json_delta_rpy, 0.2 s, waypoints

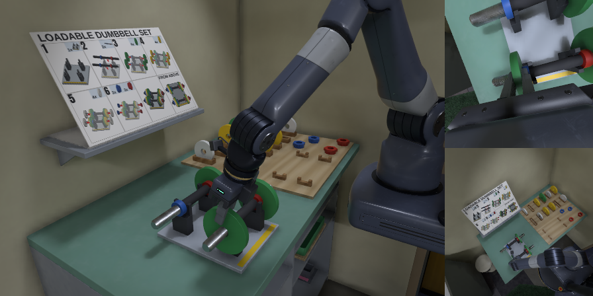R 370 384 121, 34 0 -94, 0 -100 -1, 15. Base. Camera 28 863 517, 54 -76 -37, -82 -56 -3

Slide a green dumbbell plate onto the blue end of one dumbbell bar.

{"arm": {"position": {"x": 0.1, "y": -0.1, "z": 0.8}, "grip": 0.26}, "base": {"forward": -0.1, "left": 0.2, "turn_left": 0.0}}
